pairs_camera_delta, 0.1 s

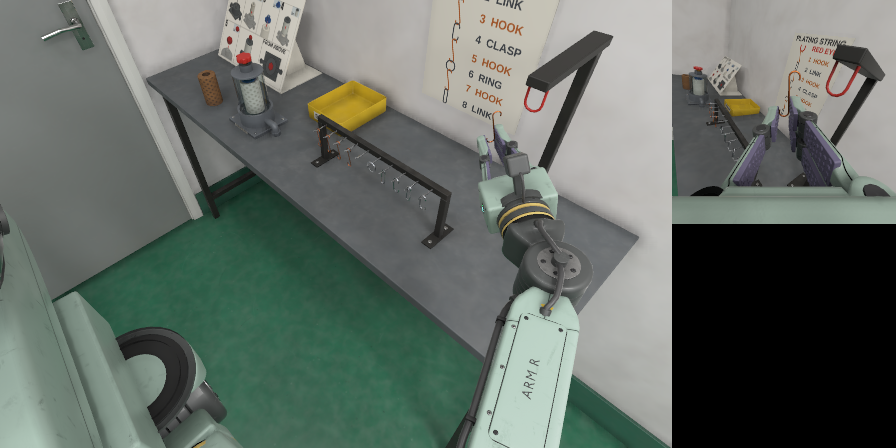R 237 -120 610, 0 -75 66, 94 -22 -24, 12. Base. Camera 738, -5 -66 -75

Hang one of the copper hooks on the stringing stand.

position x=+5 y=+1 z=-1 rotation rx=-0.5 ry=-5.6 rz=-6.4 grip=-2 | base forward=+0 left=+0 turn_left=+0.0
